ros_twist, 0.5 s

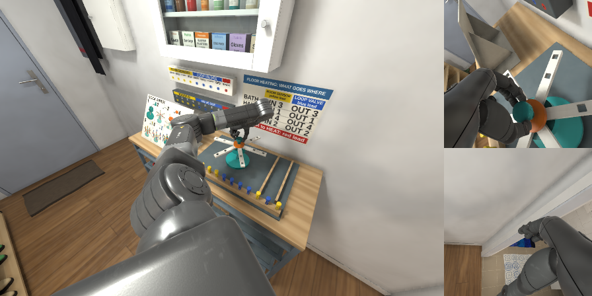R 540 -175 609, -1 0 -100, 100 0 -1, 96, tips 15 -12 123, 21 106 124, 4 106 125, -13 107 122, -28 104 102. L 373 600 175, 0 0 -100, 44 -90 0, 28, tips 15 -23 125, 24 -66 126, 7 -66 126, -10 -40 66, -22 -39 60. Base. Head 65 40. Camera 28 79 637, 32 69 -65, 90 -43 0

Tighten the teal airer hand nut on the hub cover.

right_twist: {linear: {x: 0.001, y: 0.000, z: 0.000}, angular: {x: 0.00, y: 0.00, z: 0.00}}
right_gripper: {position: 0.096}
right_thumb: {thumb_x: 0.000, thumb_y: 0.000, thumb_z: 0.000}
right_index: {index_x: 0.000, index_y: 0.000, index_z: 0.000}
right_middle: {middle_x: 0.000, middle_y: 0.000, middle_z: 0.000}
right_ring: {ring_x: 0.000, ring_y: 0.000, ring_z: 0.000}
right_little: {little_x: 0.000, little_y: 0.000, little_z: 0.000}
left_twist: {linear: {x: 0.001, y: 0.001, z: 0.001}, angular: {x: 0.00, y: 0.00, z: -0.90}}
left_gripper: {position: 0.009}
left_thumb: {thumb_x: 0.006, thumb_y: -0.055, thumb_z: -0.023}
left_index: {index_x: -0.003, index_y: 0.029, index_z: -0.009}
left_middle: {middle_x: -0.001, middle_y: 0.027, middle_z: -0.012}
left_ring: {ring_x: 0.000, ring_y: 0.000, ring_z: -0.010}
left_little: {little_x: 0.000, little_y: -0.002, little_z: -0.008}
cmd_vel: {linear: {x: 0.000, y: 0.000}, angular: {z: 0.000}}
head: {pan: 0.00, tilt: 0.00}
